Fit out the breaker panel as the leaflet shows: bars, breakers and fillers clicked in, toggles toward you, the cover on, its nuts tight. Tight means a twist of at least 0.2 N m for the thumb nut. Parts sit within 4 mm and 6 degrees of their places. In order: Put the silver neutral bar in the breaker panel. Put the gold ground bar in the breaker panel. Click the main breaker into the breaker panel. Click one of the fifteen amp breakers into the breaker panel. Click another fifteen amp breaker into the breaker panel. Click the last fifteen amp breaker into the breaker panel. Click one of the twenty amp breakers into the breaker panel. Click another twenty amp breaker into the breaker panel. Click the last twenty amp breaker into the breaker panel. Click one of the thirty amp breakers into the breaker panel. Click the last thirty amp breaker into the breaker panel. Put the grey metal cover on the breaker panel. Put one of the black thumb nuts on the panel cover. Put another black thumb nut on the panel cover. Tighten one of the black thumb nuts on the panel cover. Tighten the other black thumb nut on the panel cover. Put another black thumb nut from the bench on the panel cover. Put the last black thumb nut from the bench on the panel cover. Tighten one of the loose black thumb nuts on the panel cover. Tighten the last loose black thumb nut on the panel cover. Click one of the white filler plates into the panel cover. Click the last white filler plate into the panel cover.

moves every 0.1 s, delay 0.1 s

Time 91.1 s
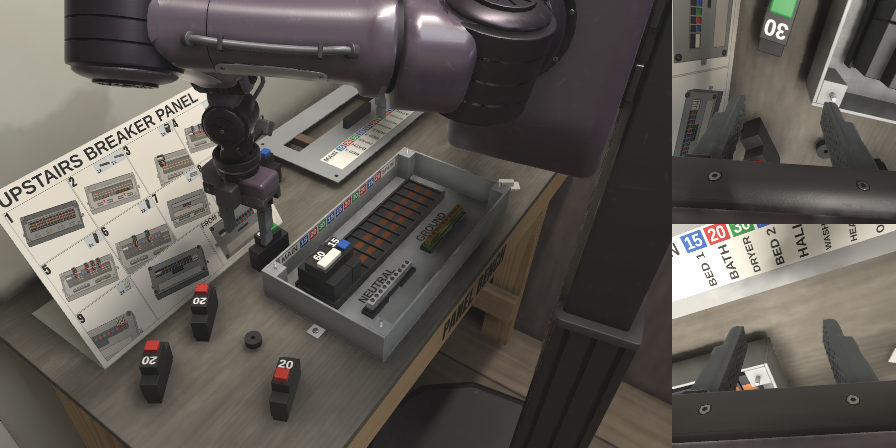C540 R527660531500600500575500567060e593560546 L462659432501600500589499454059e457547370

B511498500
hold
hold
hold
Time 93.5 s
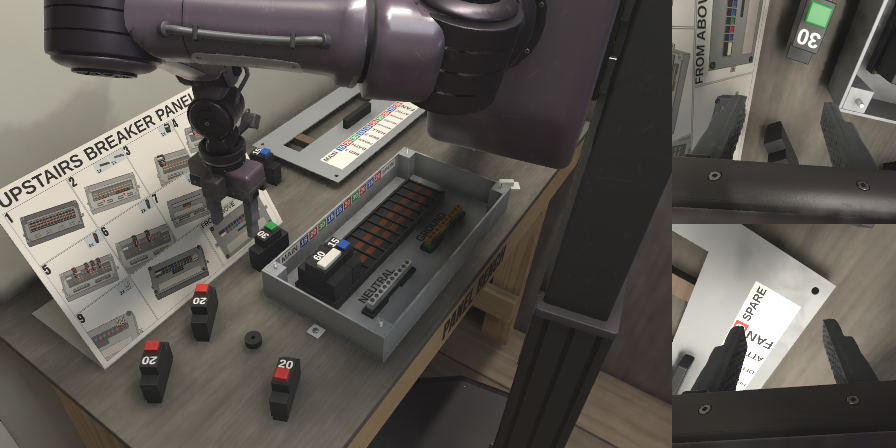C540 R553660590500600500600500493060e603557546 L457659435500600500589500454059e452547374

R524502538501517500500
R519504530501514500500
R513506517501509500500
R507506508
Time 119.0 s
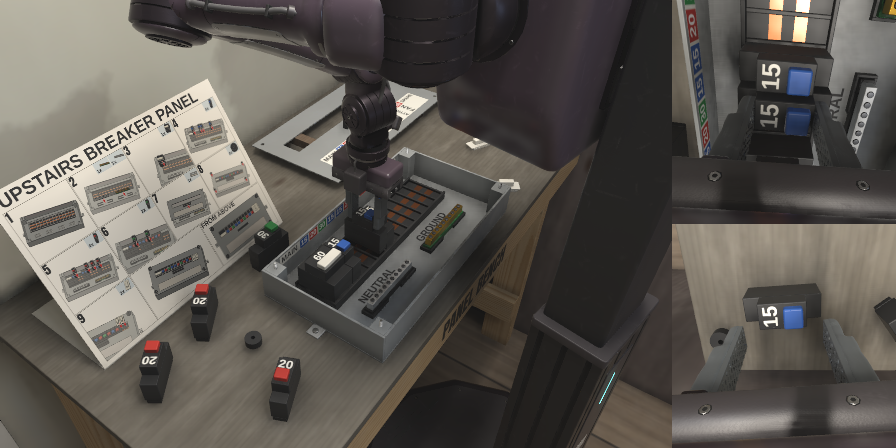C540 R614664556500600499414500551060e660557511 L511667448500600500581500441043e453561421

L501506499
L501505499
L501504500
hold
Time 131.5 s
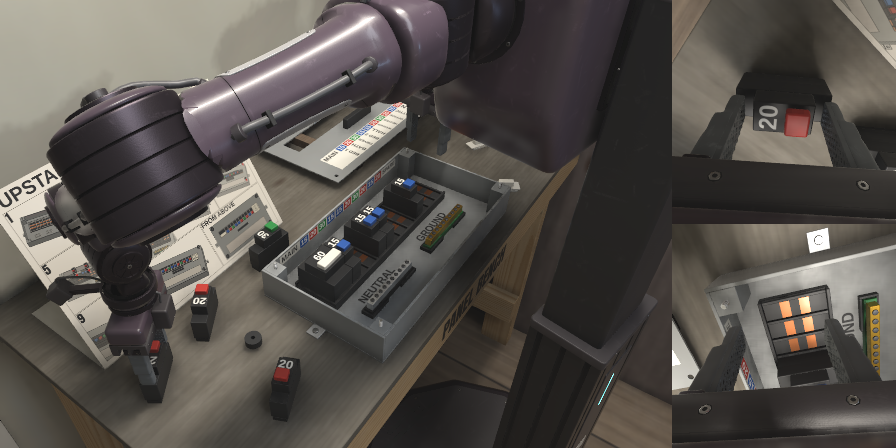C540 R544660498500600500571500429062e595557540 L434675381500600500500500600060e467557334

R528499550500512500500
R529500552500512500500
R529502551500512500503 L501499501500500500460
R528503548501511500500 L501499500500500500490
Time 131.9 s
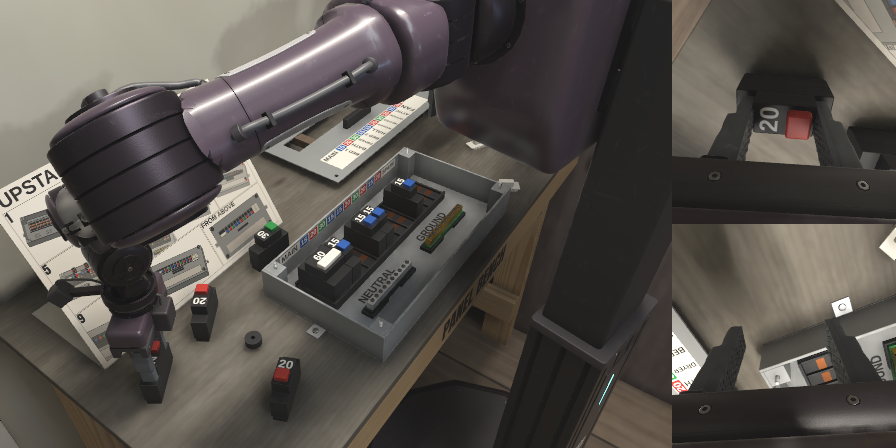C540 R558659523500600500555500416062e623554537 L434675380500600500500500600043e467558334

R528503546501511499500 L501499500500500500490
R527502547500512499500 L501499500500500500490
R527500548500512500494
R528499549501512500500
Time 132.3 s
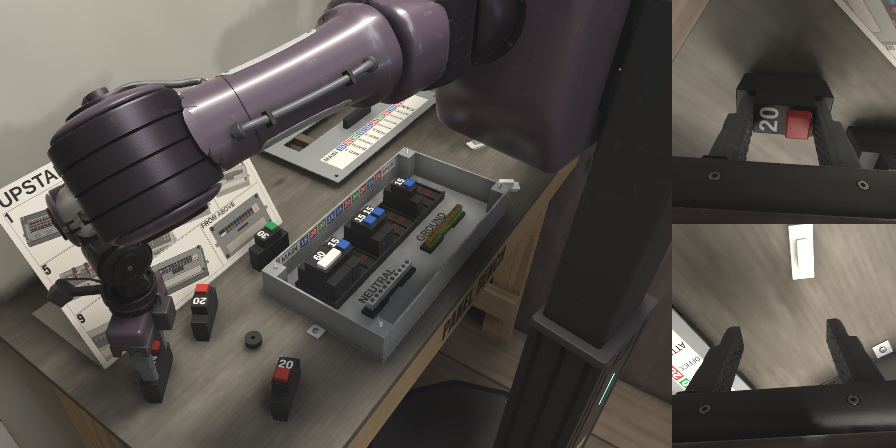C540 R568661541500600500541500409065e632555534 L434675380500600500500500600043e467558334

R527500549501511500500
R525502549500511500500
R527504549500512500500
R528505546501512500500
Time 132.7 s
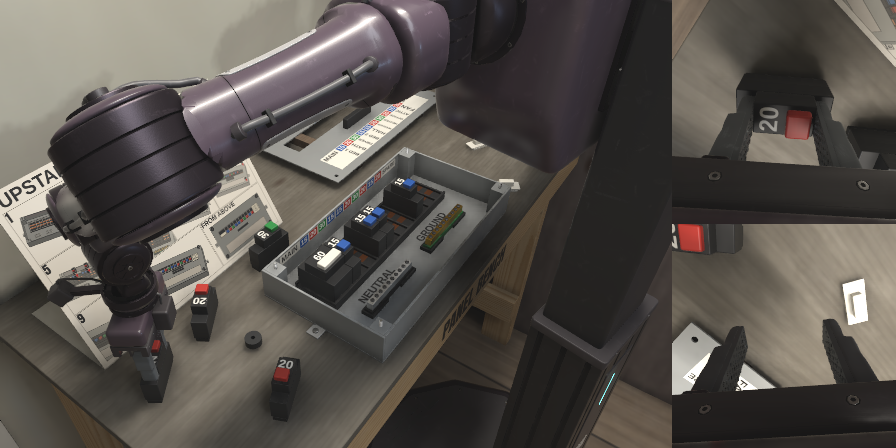C540 R581661566500600499522499403059e635555532 L434675380500600500500500600043e467558334

R524504539501510500500
R518504531500508500500
R512504520500505500500
R508504510
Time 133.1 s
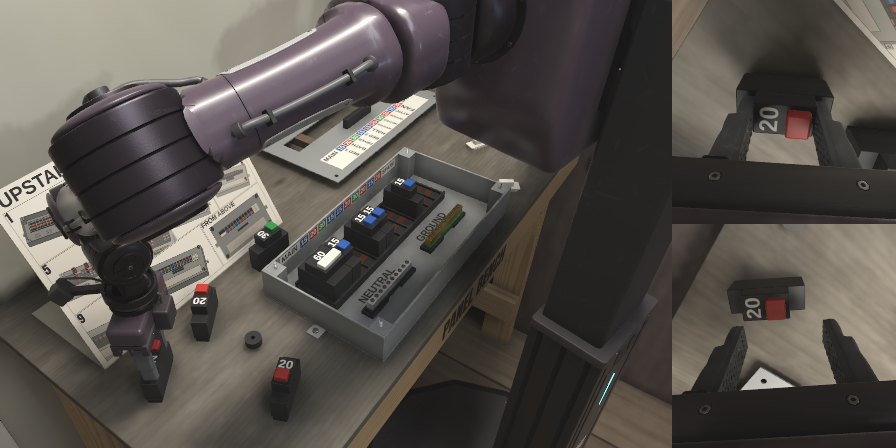C540 R589663581500600499509499400059e632556533 L434675381500600500500500600043e467558334

R504502504
R502500501501500500500
hold
hold
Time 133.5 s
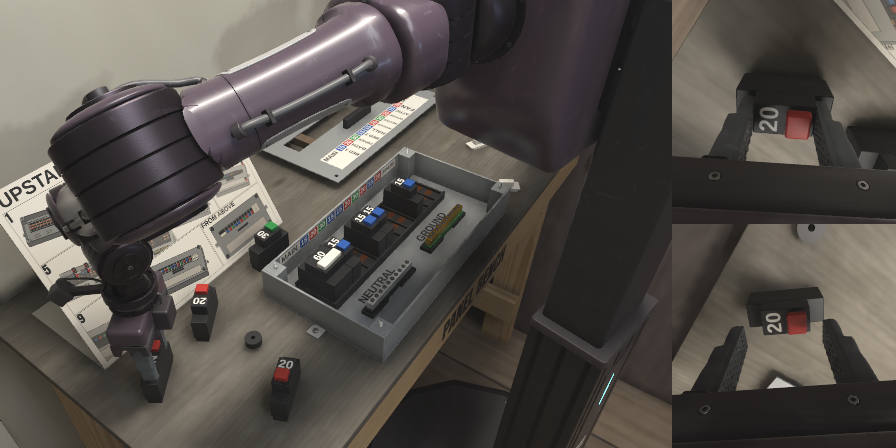C540 R591665584500600500507500400059e631557534 L434675381500600500500500600043e467558334

hold
hold
R500499498
L501499500
hold
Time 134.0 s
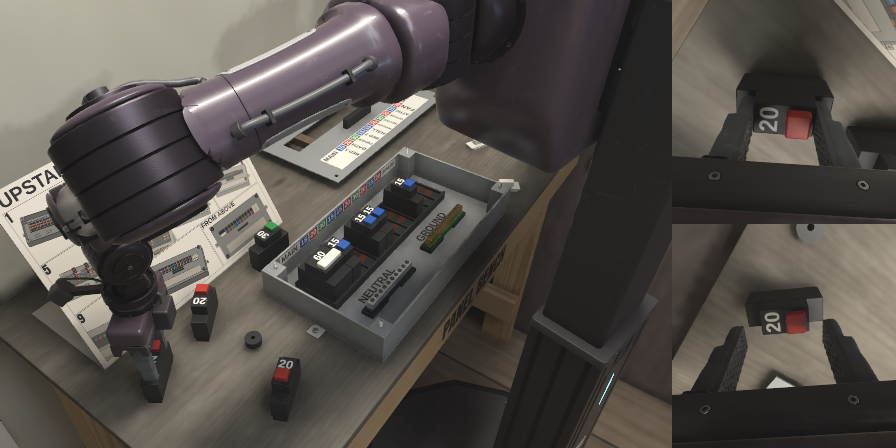C540 R591665584500600500508500400059e631557534 L434675381500600500500500600043e467558334

hold
hold
L501492500
L501483500
R501500499 L502471501500503500500
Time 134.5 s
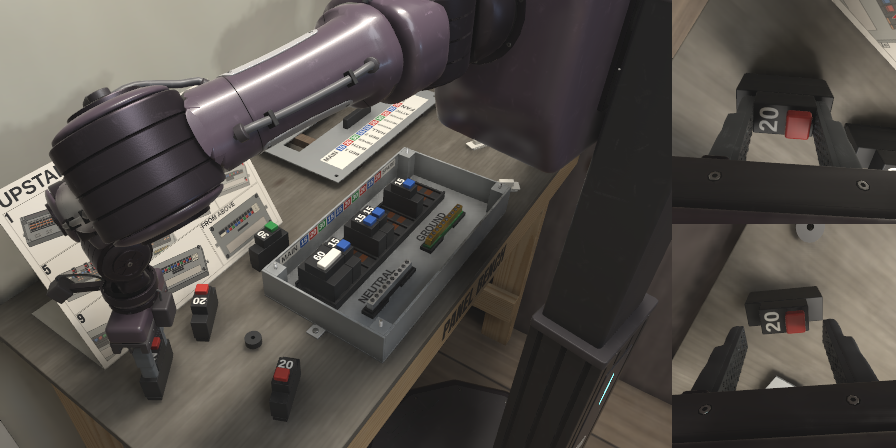C540 R591664584500600500508500400059e631557534 L434673381500600500500500600043e467558334

L506462503500508500500
L516460512500517500500
L527464523500524500500
L536471533500529500500
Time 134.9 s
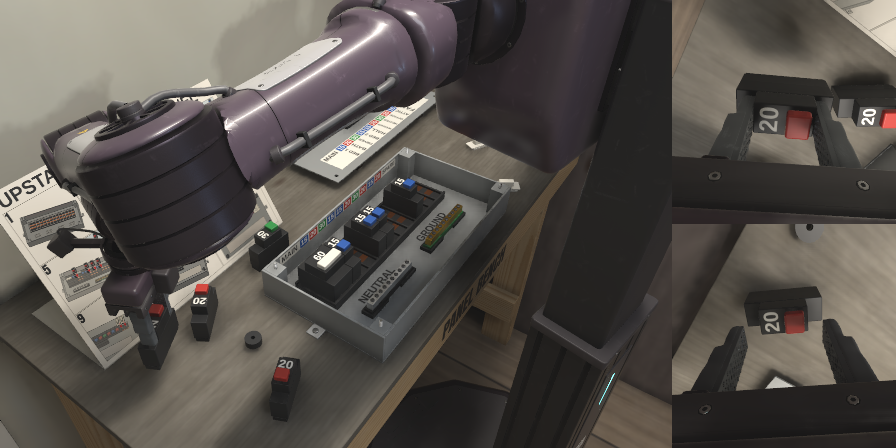C540 R591665583500600500508500400059e631557534 L438658385499600500518500598043e473557328

L541477540500532500500
L544483542500533499500
L545486541500532499500
L547488540500532500500
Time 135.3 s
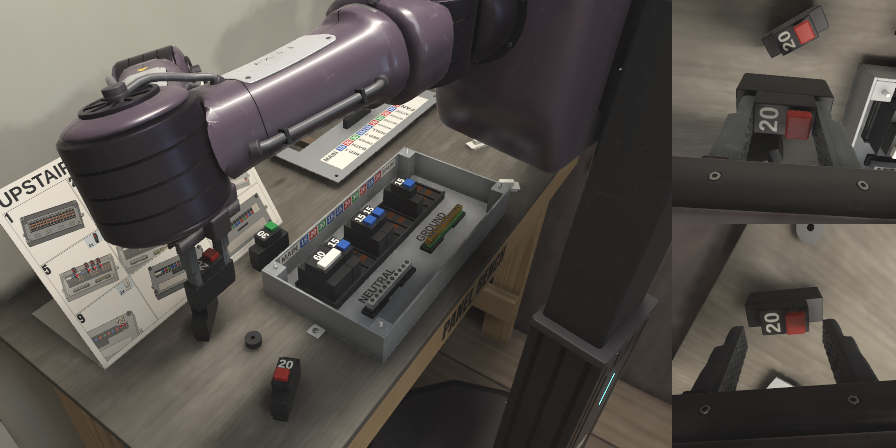C540 R591665584500600500507500400059e631557534 L456648402500600500562500579043e469556332

L548489541500532500500
L548492540500532499500e463498557
L547494540500533499500e464494567
L546493542501532500500e471488580
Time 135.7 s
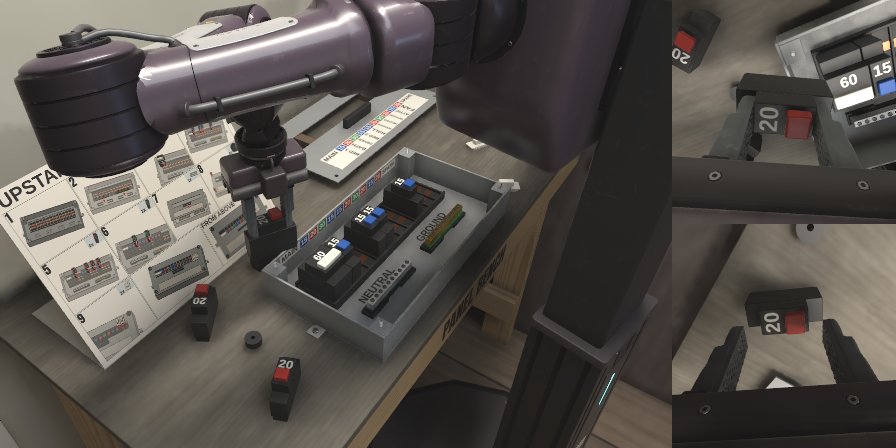C540 R591665584500600500508500400059e631557534 L479644423500600500594500534043e450555359

L546492544500532500500e480488590
Re497500501 L547493545500533499500e492487592
L548494545501532499500e507475593
L548496543501532500500e519474589
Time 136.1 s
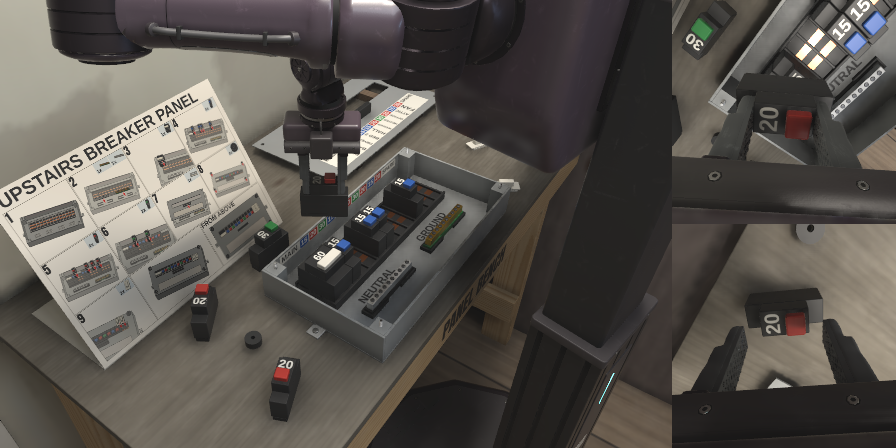C540 R591665584500600500508500400059e632557534 L497642440500600500600500491043e445551389

L546500540500532500500e527488578
L542508537500528499500e527502562
L535517531501523499500
L523528520501514500500
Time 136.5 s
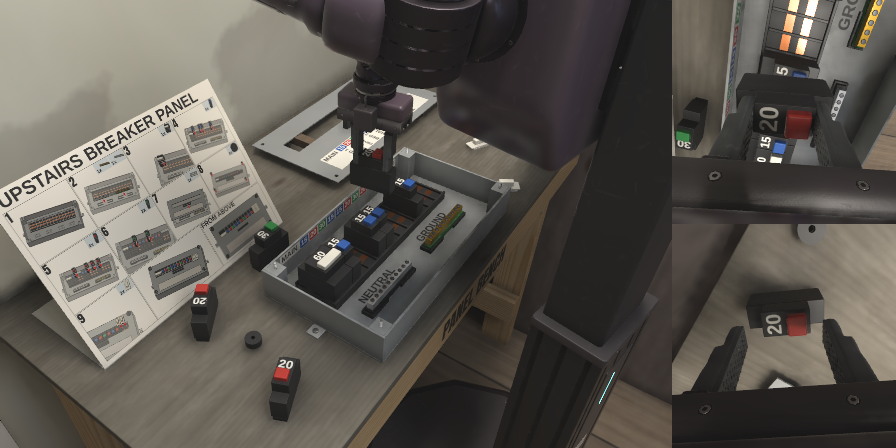C540 R592665584500600500507500400059e632557534 L516644458500600499586500449043e455545424

L512535510501506500500
L504537502e505529508
L501534499e503529503
L500525498
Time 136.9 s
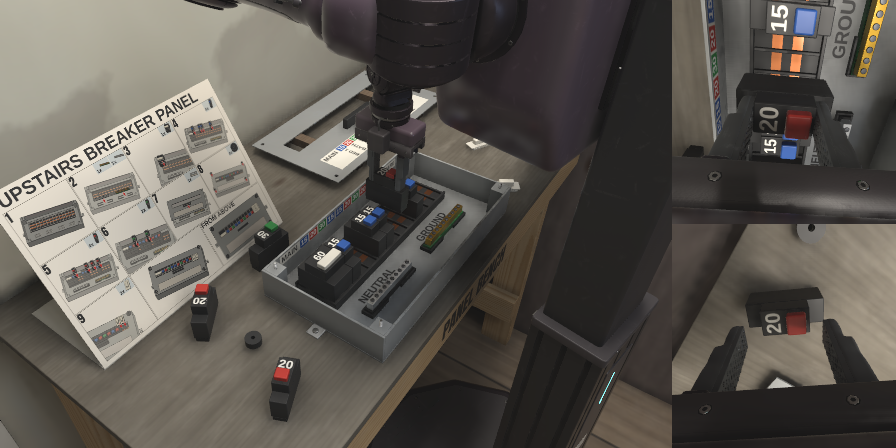C540 R591665584500600500508500400059e632557534 L521659462500600500581500441043e462555434

L501515498
L501507498
hold
hold
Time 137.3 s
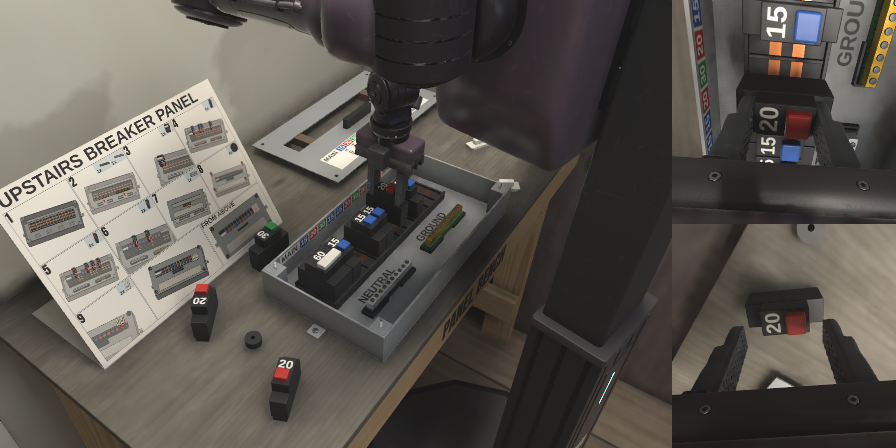C540 R591665584500600500508500400059e632557534 L521665462500600500581500441043e463561435

L500499498
hold
hold
L500499498
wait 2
L497502494
L494505490500501500500
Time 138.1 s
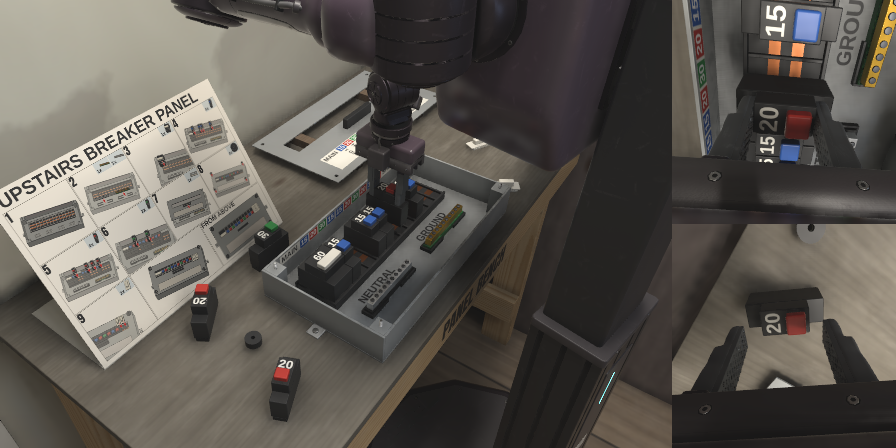C540 R591665584500600500508500400059e632557534 L521665462500600500581500441043e463561435

L493507490
L494507492
L497508495
L500508497
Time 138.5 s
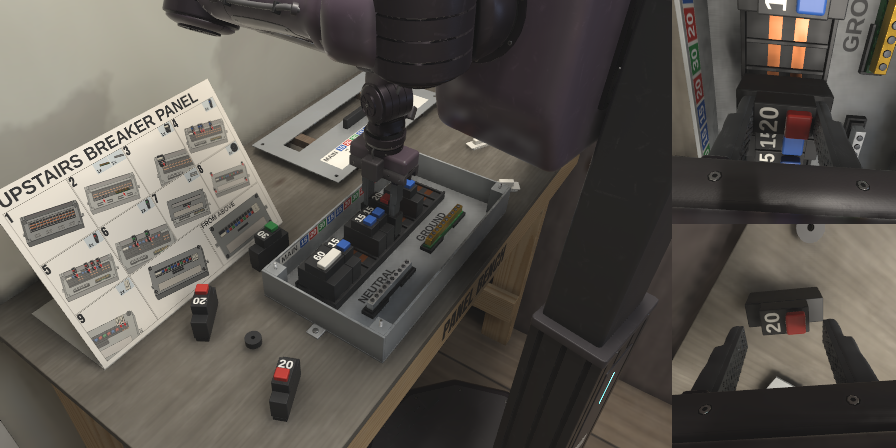C540 R591665584500600500508500400059e632557534 L519669458500600500581500441043e461563432

L501508499
L501507499
L500506498
L500505497
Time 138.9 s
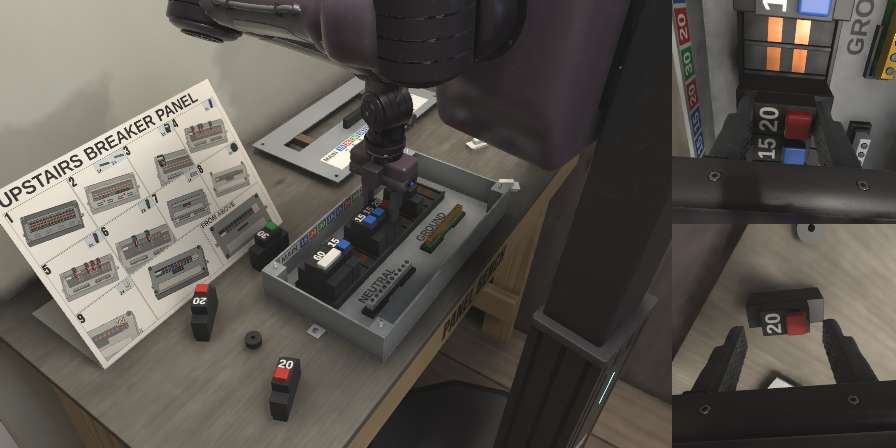C540 R591665584500600500508500400059e632557534 L519672459500600500580500441043e461564432

hold
hold
L500503498
L500501498
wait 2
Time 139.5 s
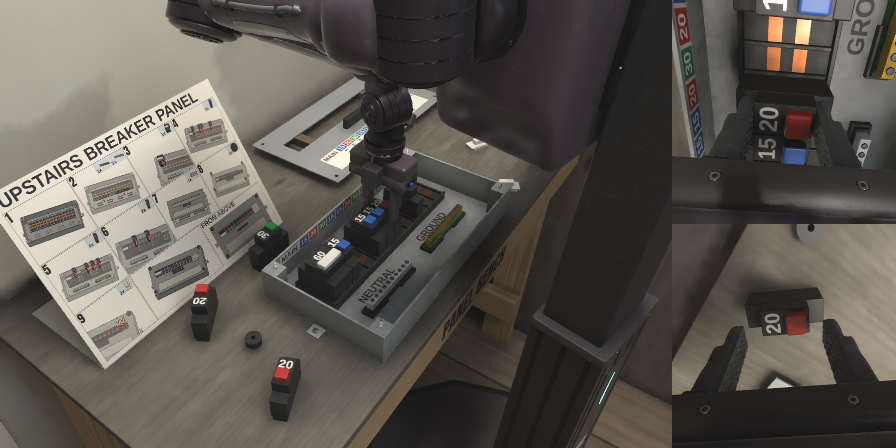C540 R591665584500600500508500400059e631557534 L519672459500600500580500441043e461565432

L500501498500500500514
hold
L500502498
hold
hold
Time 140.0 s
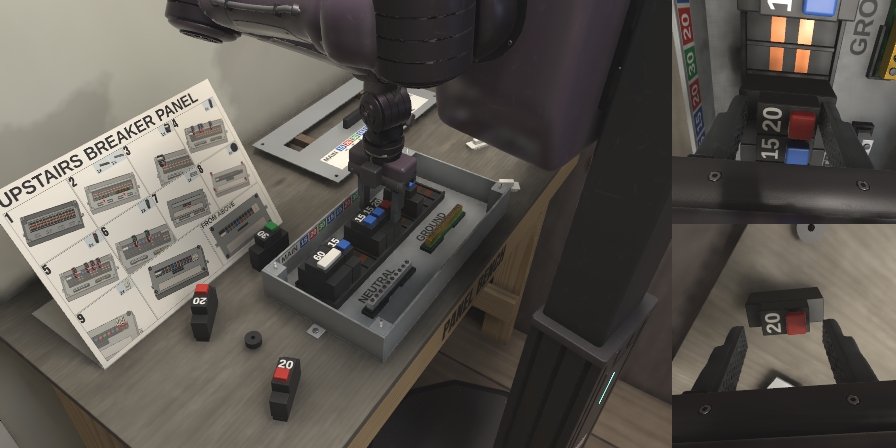C540 R591665584500600500508500400059e631557534 L518672459500600500581500441056e461564432

hold
R500504497 L502494496
R500511497500499499500 L501486496
R500516498500498499500 L495478495500497500500
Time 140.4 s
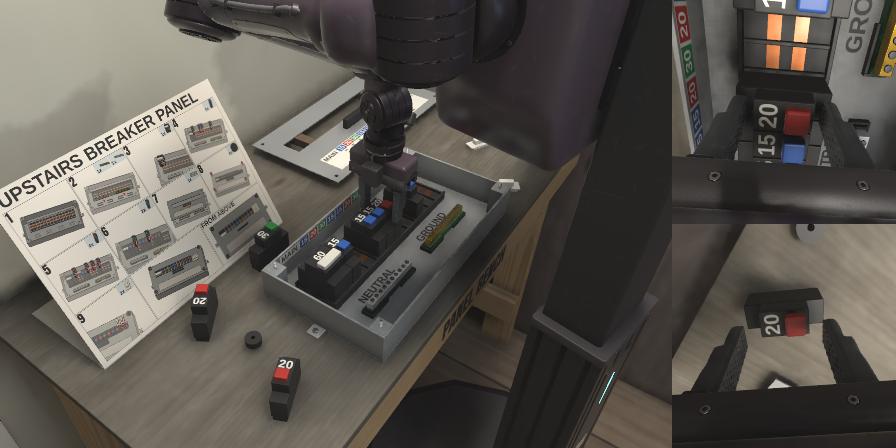C540 R591667583500600500508500400059e631557534 L519670458500600500580500441057e461564432

R500519499 L488474490500493500500
R500515498 L475476481500483500500
R500508497501500500460 L463481472500473500500
R499503498501500501460 L455488466500464500505e473488440
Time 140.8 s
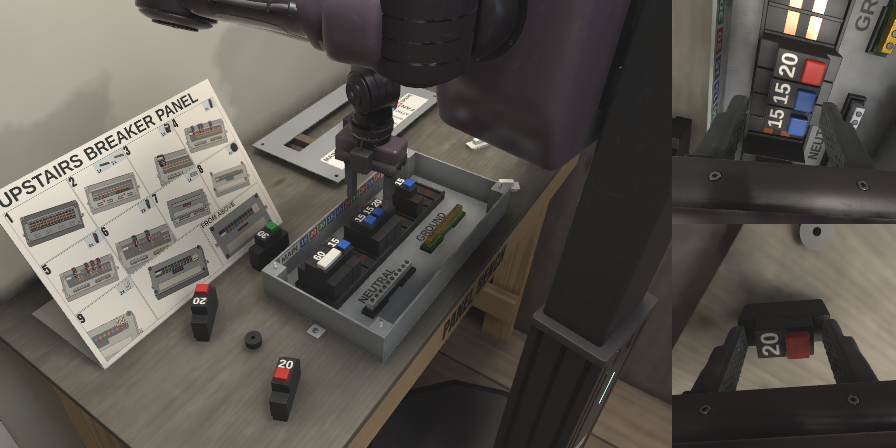C540 R591674584501600500509499400059e628560535 L511660453500600500590500457057e455558424

R500501498501500501460 L451493464500459500500e478491432
R500500499500500500500 L451498465500457500500e485495429
R501499499500500500460 L453501466500457500500e494499429
R501499499500500500490 L452501466500458500505e500498431
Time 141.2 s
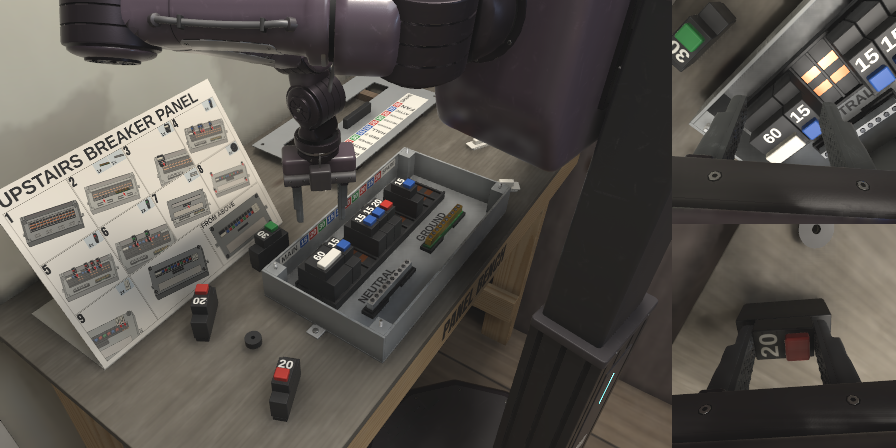C540 R591675583500600500509500400044e627560535 L490658438501600500598499518061e445554394

R501499499500500500490 L451501466499458500500e508504432
R501499499500500500490 L451503466499457500500e514509437
L451506465499457501500
R500499499 L454507466500458501500
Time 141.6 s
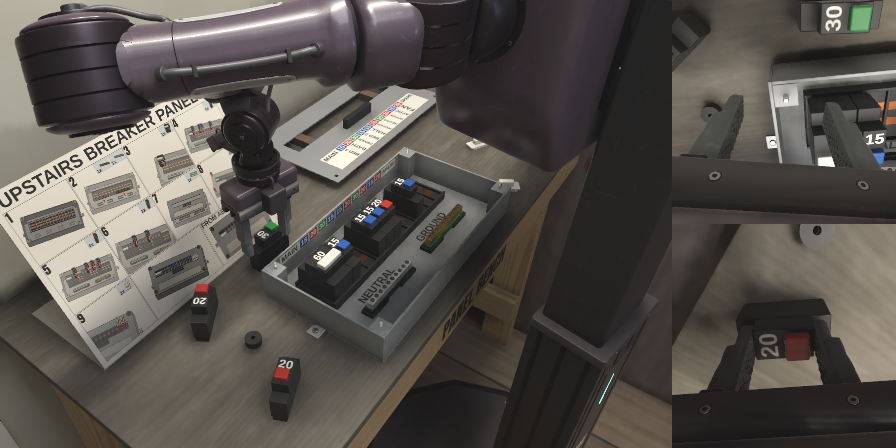C540 R591675583500600500509500400044e627560535 L469659423501600500567499574062e449555363

L457506469500459501503
L464507473500463500500
L472508478500470500494
L482508484500481501500
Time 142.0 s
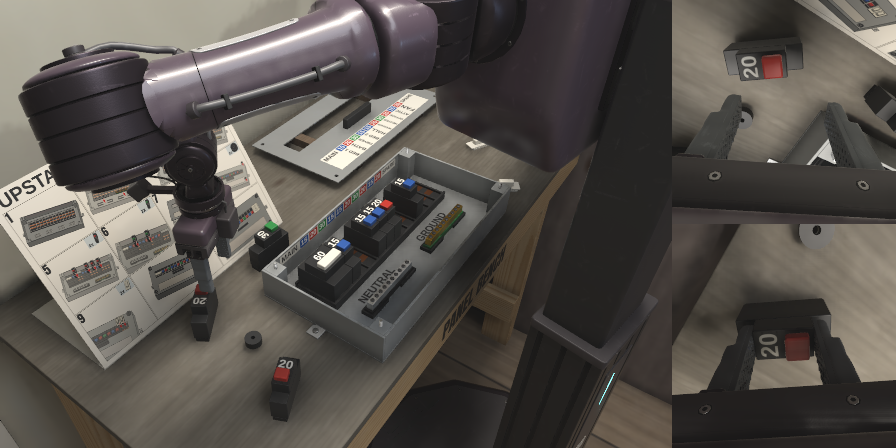C540 R591675583500600500509500400043e627560535 L451662411501600500514500599065e457557347

L491506491500492501500
L497503495500498500504
hold
L500500499
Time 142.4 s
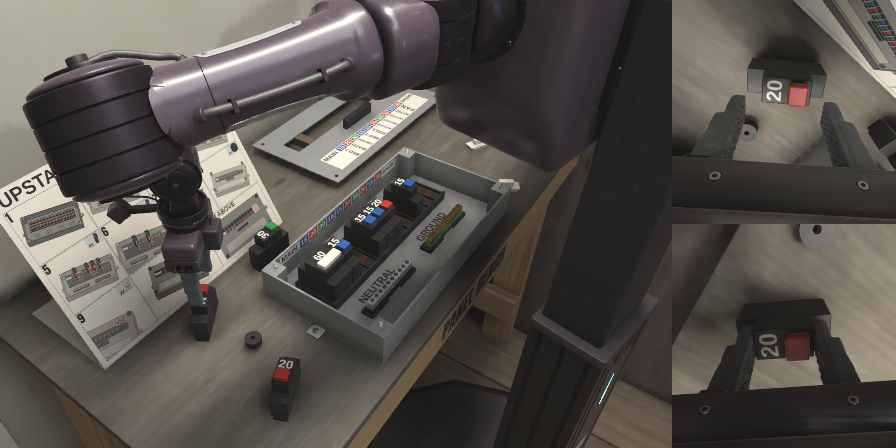C540 R591675583500600500509500400043e627560535 L447664408500600500502500600059e458557344

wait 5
L501499500
hold
L501500500
hold
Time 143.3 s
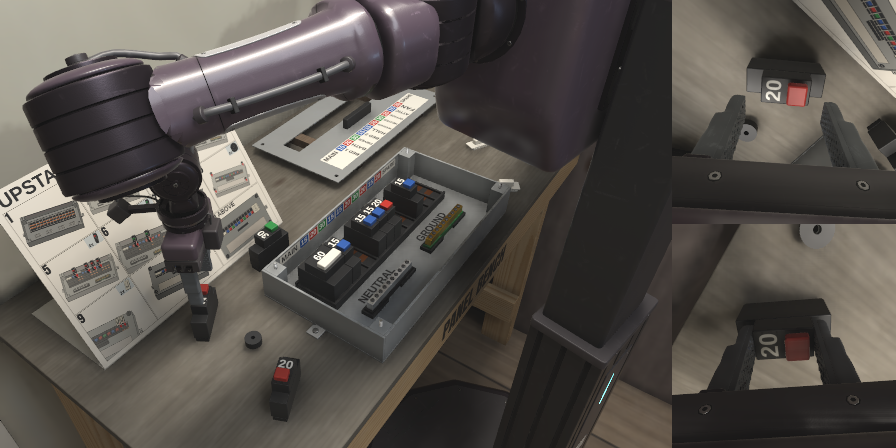C540 R591675583500600500509500400043e627560535 L447664408500600500502500600059e458557345

hold
R500492498
R499485495
R493481484500499500500
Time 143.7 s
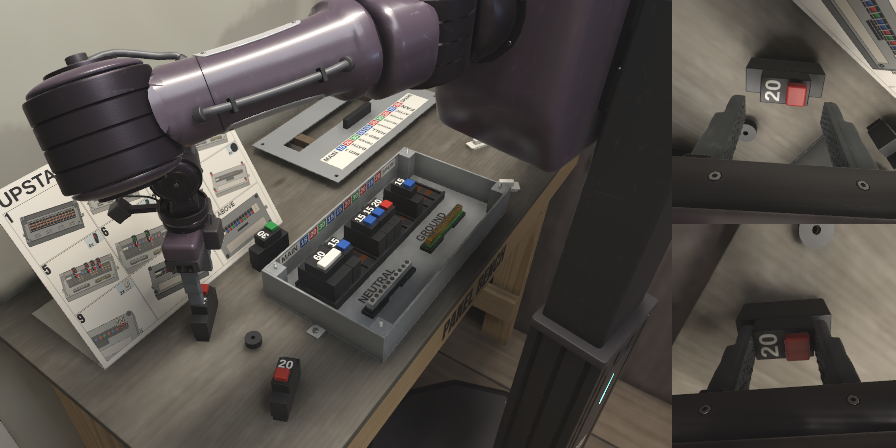C540 R591673583500600500509500400043e629559535 L447664408500600500502500600059e458557345

R487481471500498500500
R480481461500495500500
R475482455500492500500
R472484453500490500500
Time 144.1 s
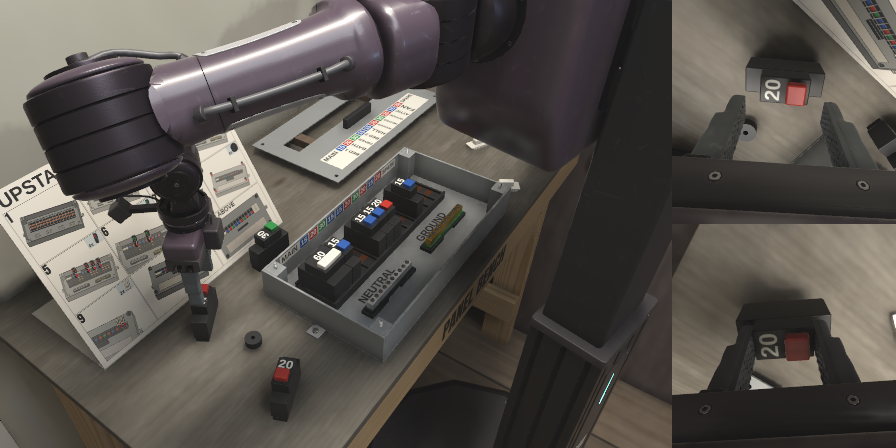C540 R584665570500600501515501401043e636557532 L447664408500600500502500600059e458557345

R472488451499489500500
R474491450499489500500e494496504
R477492449500489500500e491496505
R476489451500489500500
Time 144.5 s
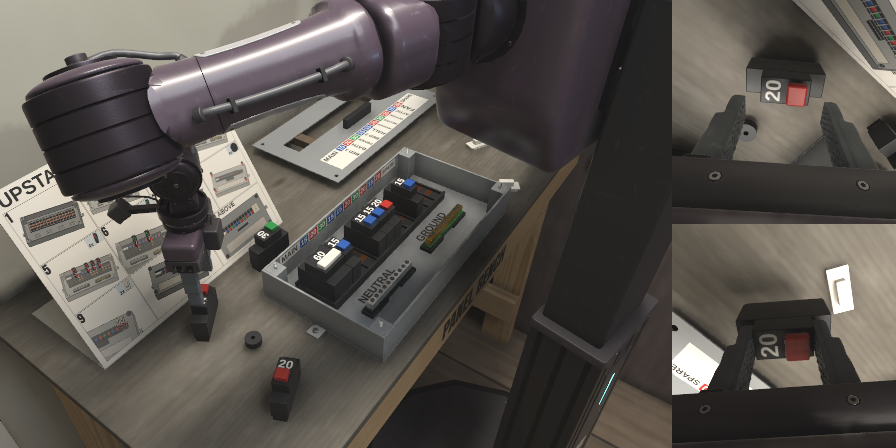C540 R572660549501600501531500405043e635555532 L447664408500600500502500600059e458557345

R475487452499489500500
R474487453499488500500
R474490452500488500500
R474490454500489500500e462495512
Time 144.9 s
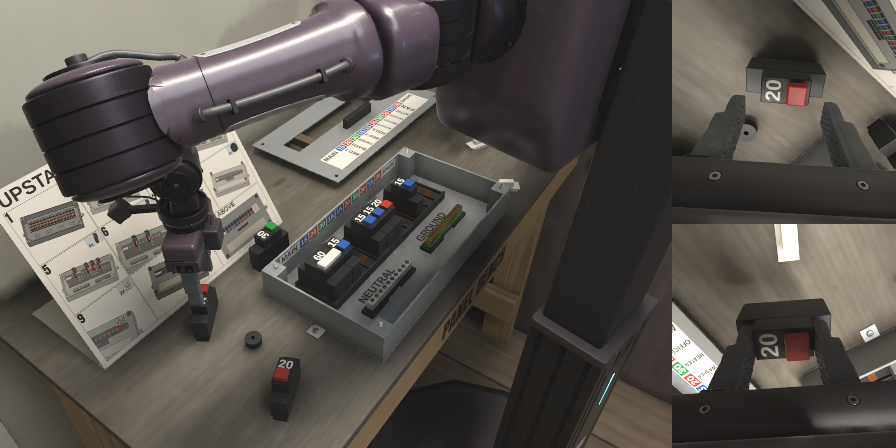C540 R563656530500600500545500411043e629555535 L447664408500600500502500600059e458557345

R474490454499489500500
R475491452499489500500
R477494449500489500500
R477497449500489501500
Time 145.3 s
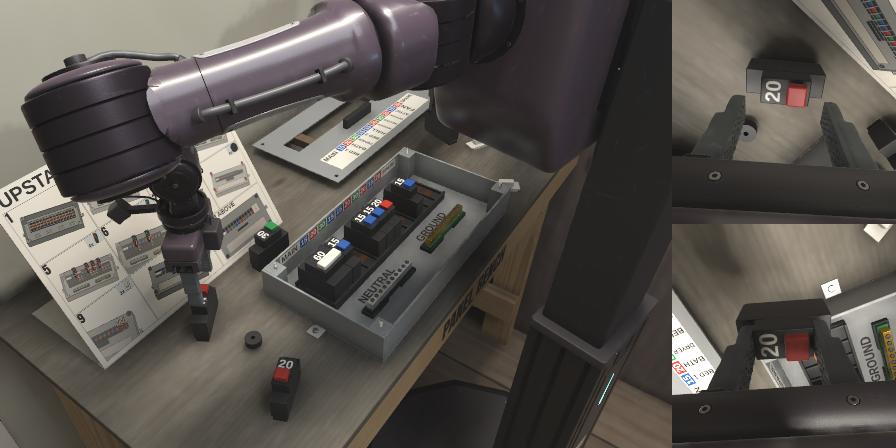C540 R550652507501600500561500421043e605554540 L447665408500600500502500600059e458557345

R478501452500489500500
R479508457500489500500
R482516464499489500500 L501499500
R489522477499490501500e470514491
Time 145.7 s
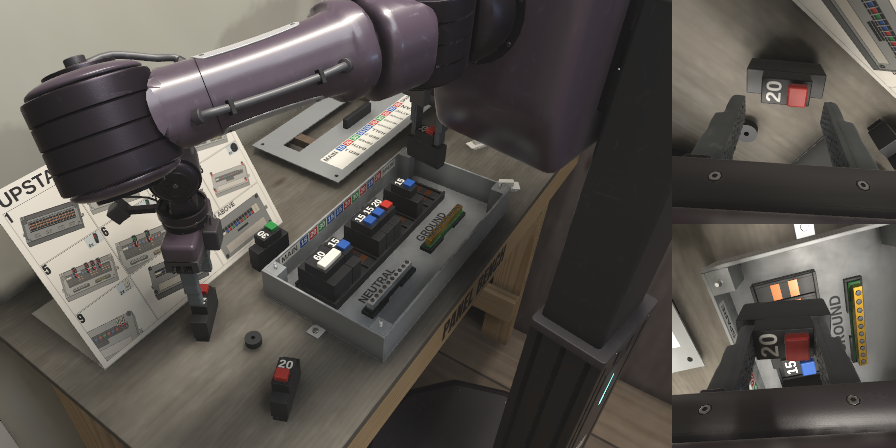C540 R541653489501600501572500431043e586557539 L447665408500600500502500600059e458557345

R496525489500492501500e483511495
R500521497500495501500e493510497
R501514500e498509498
R501506501500499500500
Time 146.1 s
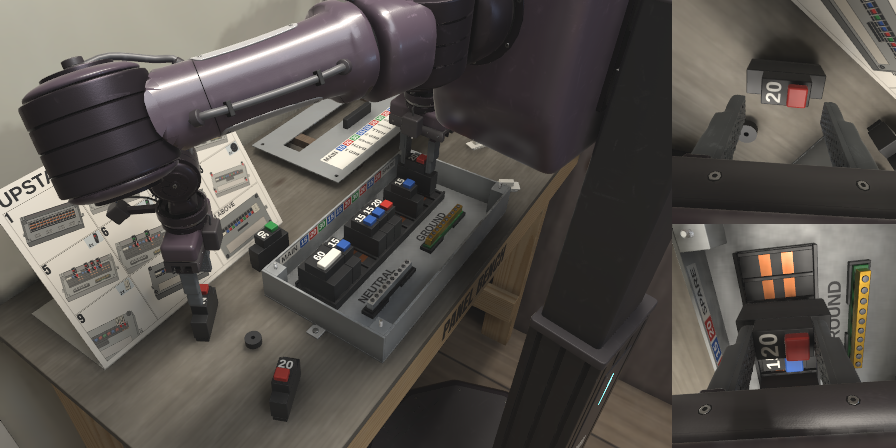C540 R537664483500600501580500440043e577563536 L447664408500600501502499600059e458557345

hold
hold
hold
hold
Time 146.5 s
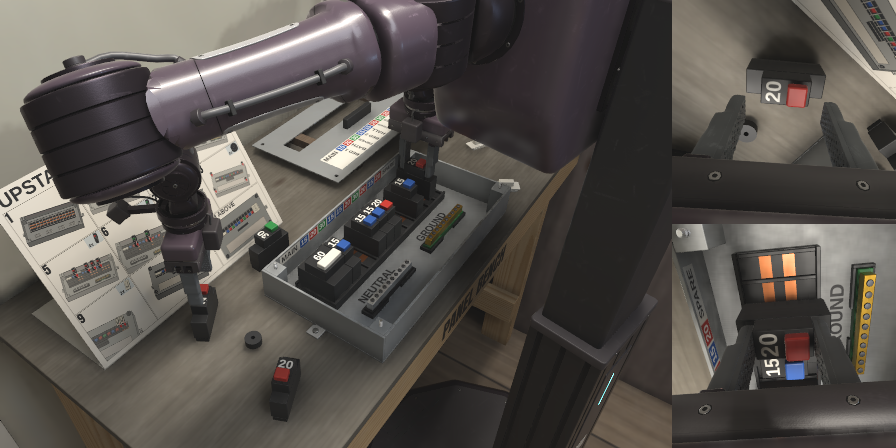C540 R537665483500600501581500441043e577563536 L447665408500600501502499600059e458557345

hold
hold
R502500501
hold
R502499500
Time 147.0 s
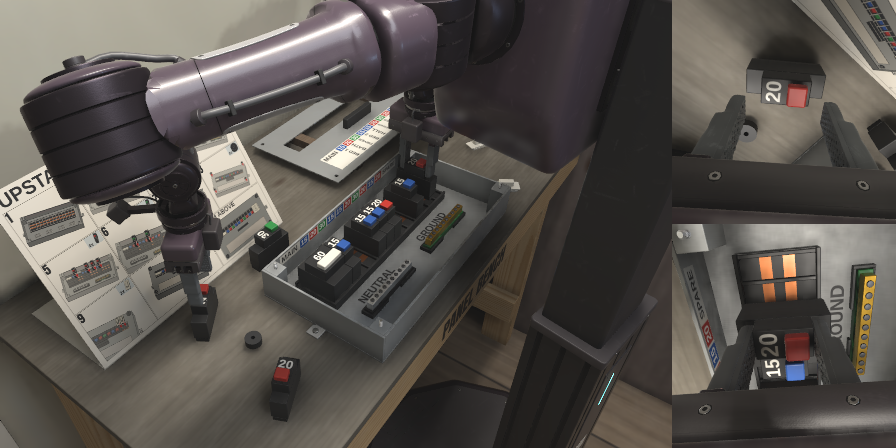C540 R537665483500600501581500441043e577563536 L447665408500600500502499600059e458557345

hold
hold
R498502498
R495505496
R494507495499500501500
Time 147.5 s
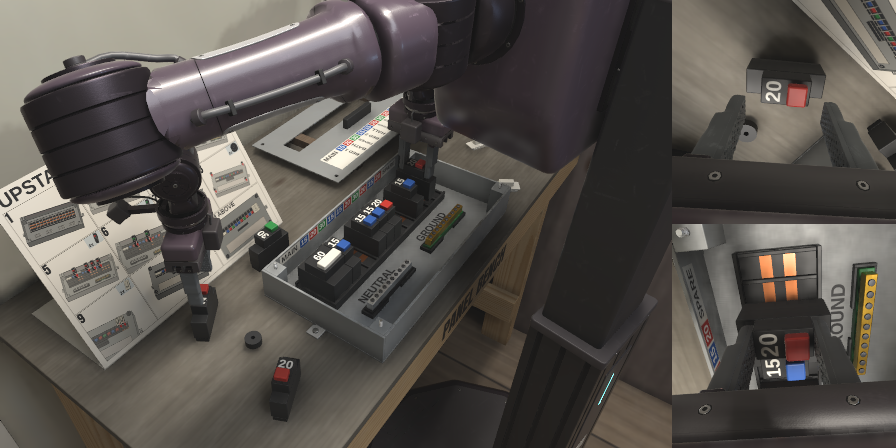C540 R537666482501600501581500441043e576564535 L447664408500600500502499600059e458557345

R495508496
R499509498
R502509499
R502508500
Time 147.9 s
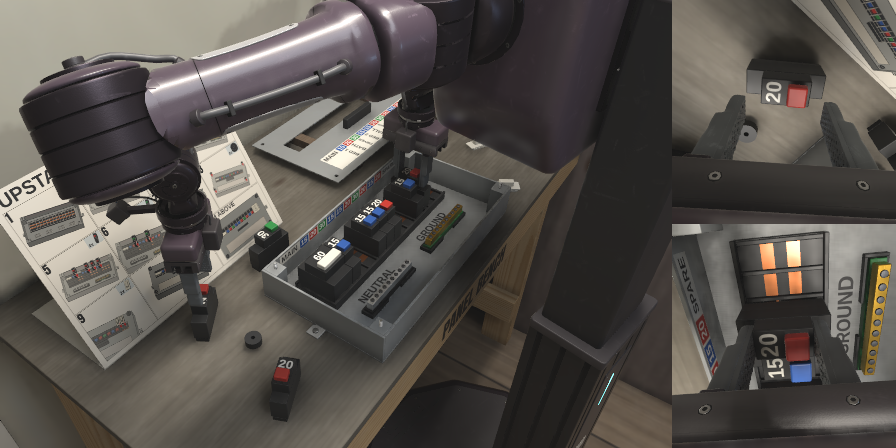C540 R535670481500600500581500441043e574567534 L447665408500600501502499600059e458557345

R501507501
R501505501
R501506501
hold
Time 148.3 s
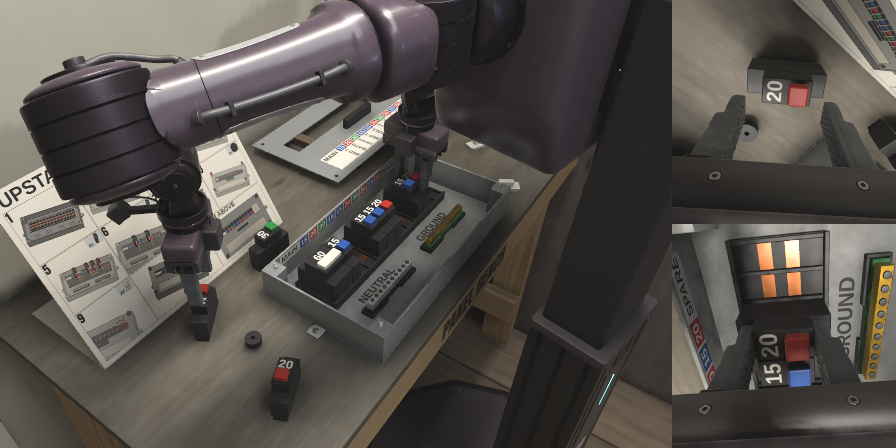C540 R535671481500600500581500441044e574568534 L447664408500600501502499600059e458557345

hold
R500502502
R500499502
hold
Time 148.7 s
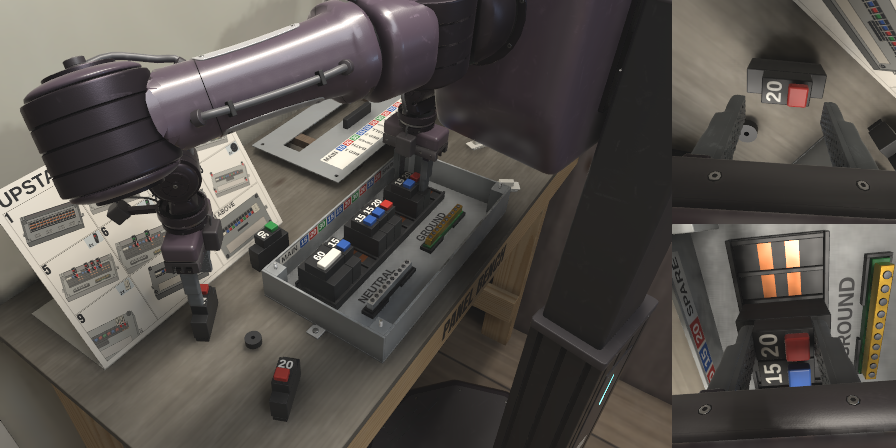C540 R535671481500600500581500441043e574568534 L447665408500600500502500600059e458557345

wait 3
R500499502500500500515
R500499502500500500513
hold
hold
